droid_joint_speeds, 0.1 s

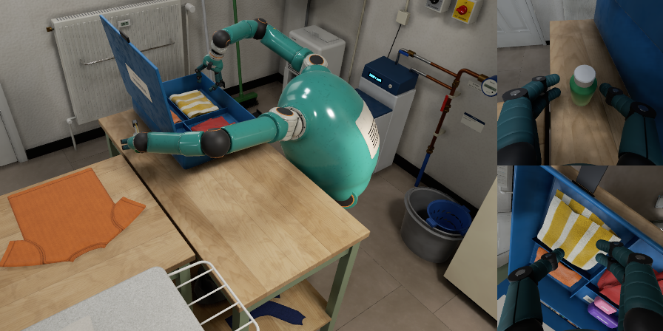R joints 132 51 -69 104 90 -96 -98, 531 -38 932, 31 0 -95, -95 0 -31, 47, tips 0 -33 146, 12 31 147, -12 31 147. L joints 130 98 -116 87 -14 35 -166, 644 363 849, 57 -59 -57, -72 -69 0, 59, tips 0 38 145, 12 -38 147, -12 -38 146. Torso joints 304. Base. Camera -235 1530 1925, 25 -72 -64, -93 -36 4

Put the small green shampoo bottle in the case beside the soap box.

[0.00, 0.00, 0.00, 0.00, 0.00, 0.00, 0.00, 0.63, 0.000, 0.000, 0.000, 0.000, 0.000, 0.000, 0.000, 0.000, 0.000, 0.00, -0.01, 0.00, 0.01, -0.01, -0.01, 0.01, 0.53, 0.000, 0.000, 0.000, 0.000, 0.000, 0.000, 0.000, 0.000, 0.000, 0.000, 0.000, 0.000, 0.00]
